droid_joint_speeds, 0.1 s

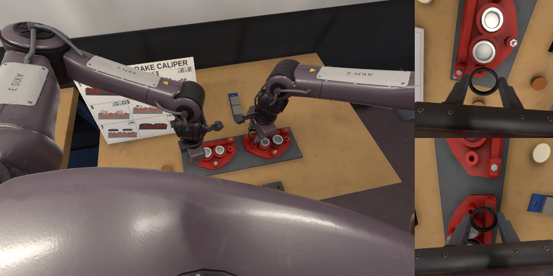R joints 89 29 -113 99 -66 -5 39, 446 -111 98, 0 0 -100, 86 50 0, 44. L joints 83 32 -110 120 -72 -17 116, 324 97 97, 0 0 -100, -86 -50 0, 50. Torso joints 868. Base. Camera 117 11 697, 42 8 -90, 19 -98 0

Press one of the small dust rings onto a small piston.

[0.00, 0.01, 0.00, 0.00, 0.00, 0.00, 0.00, 0.67, 0.00, -0.01, 0.00, 0.00, 0.00, 0.00, 0.01, 0.62, 0.000, 0.031, 0.015, -0.38]
